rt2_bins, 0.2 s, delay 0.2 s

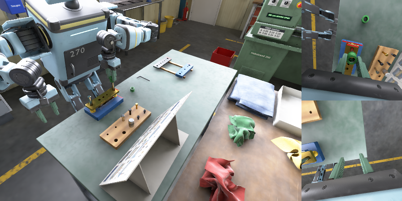R 384 -383 151, 0 0 -100, 8 -100 0, 43. L 369 -34 159, 0 0 -100, 100 5 0, 28. Base. Camera 975 -494 660, -44 60 -67, 78 62 4

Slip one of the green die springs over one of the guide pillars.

0 128 128 128 128 128 128 154 128 128 125 128 128 128 254 128 128 128
